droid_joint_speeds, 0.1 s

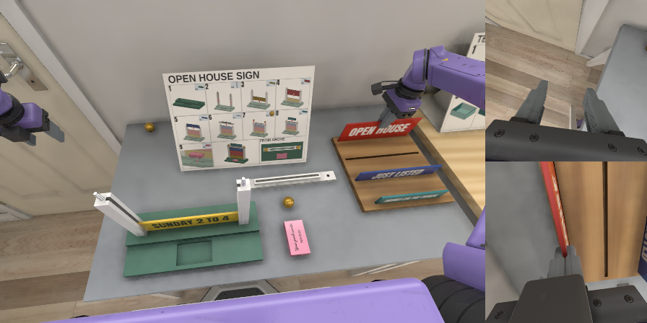R joints 116 47 28 55 108 81 -123, 581 -522 854, 0 0 -100, -100 -1 0, 5. L joints 150 64 22 97 -61 -76 -129, 545 466 943, 28 15 -95, 17 -98 -11, 54. Torso joints 680. Base. Head -6 56. Camera 121 -8 1384, 56 -6 -83, -10 -99 0

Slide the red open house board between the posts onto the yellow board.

[0.20, -0.04, -0.09, -0.01, -0.02, 0.20, -0.10, 1.00, -0.01, -0.01, 0.00, -0.01, 0.00, 0.00, 0.00, 0.42, 0.000, 0.000, 0.000, 0.00, 0.00, 0.00]
